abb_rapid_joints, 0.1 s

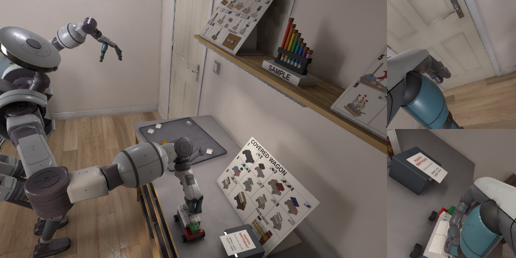R joints 130 84 -91 94 51 -102 101, 631 -774 100, 0 -5 -100, -11 -99 5, 0, tips 24 48 133, 28 69 135, 9 55 86. L joints 134 85 -62 118 82 -94 40, 600 481 329, 0 0 -100, -98 -18 0, 119, tips 21 14 152, 30 -130 154, 6 -130 154. Torso joints 283. Camera 270 -1279 866, 46 71 -53, 87 -47 11
T_ROB_R: MoveAbsJ [129.6,84.2,-90.8,93.9,51.2,-102.2,100.7], vmax, fine, tool0;
T_ROB_R: g_MoveTo 0.0;
T_ROB_R: Set_thumb [24.2,47.6,132.6];
T_ROB_R: Set_index [27.8,68.5,134.8];
T_ROB_R: Set_middle [8.8,54.6,85.6];
T_ROB_L: MoveAbsJ [133.7,85.2,-62.1,117.9,82.4,-93.5,40.1], vmax, fine, tool0;
T_ROB_L: g_MoveTo 119.0;
T_ROB_L: Set_thumb [21.4,13.5,151.9];
T_ROB_L: Set_index [29.9,-129.6,153.6];
T_ROB_L: Set_middle [5.8,-130.2,154.5];
Set_torso [283.5];

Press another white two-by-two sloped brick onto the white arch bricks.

T_ROB_R: MoveAbsJ [129.8,84.1,-90.4,93.8,51.2,-102.7,100.2], vmax, fine, tool0;
T_ROB_R: Set_thumb [24.2,43.6,133.6];
T_ROB_R: Set_index [26.8,72.5,135.7];
T_ROB_R: Set_middle [8.8,54.6,92.6];
